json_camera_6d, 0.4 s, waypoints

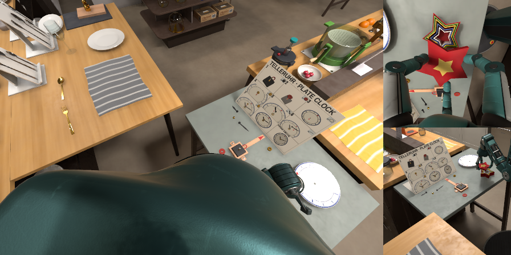R 327 251 622, -1 46 89, -100 -5 1, 79, tips 0 -50 152, 40 23 153, -41 24 153. Base. Camera 777, 0 -47 -88
{"arm": {"position": [0.327, 0.251, 0.622], "rotation": [-0.051, 0.885, -0.462, -0.999, -0.050, 0.014], "gripper": 0.079, "thumb": [0.000, -0.050, 0.152], "index": [0.040, 0.023, 0.153], "middle": [-0.041, 0.024, 0.153]}, "base": [0.000, 0.000, 0.000]}

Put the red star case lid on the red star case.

{"arm": {"position": [0.352, 0.308, 0.647], "rotation": [-0.105, 0.877, -0.468, -0.995, -0.092, 0.049], "gripper": 0.064, "thumb": [0.000, -0.046, 0.152], "index": [0.039, 0.021, 0.152], "middle": [-0.040, 0.021, 0.152]}, "base": [0.000, 0.000, 0.000]}
